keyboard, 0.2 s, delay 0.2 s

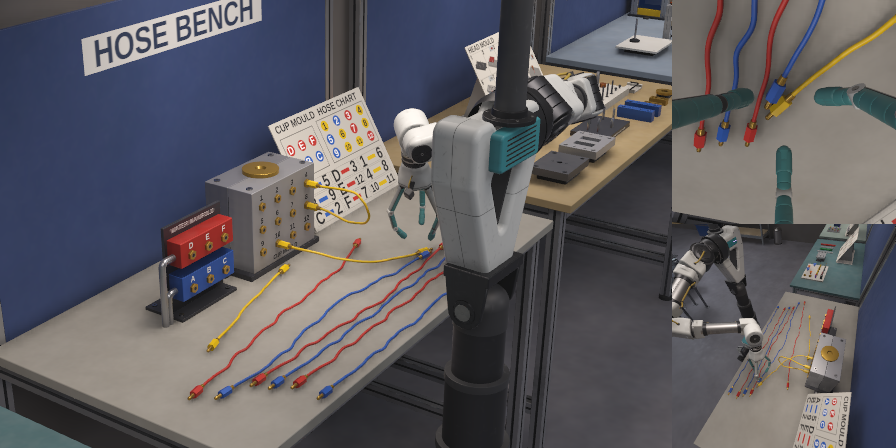R 203 1078 2414, 9 97 24, -72 -10 68, 60, tips 0 -36 200, 31 18 200, -32 18 200. Base. Camera 1159, 0 40 92, 100 0 0

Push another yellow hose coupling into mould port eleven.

> w1
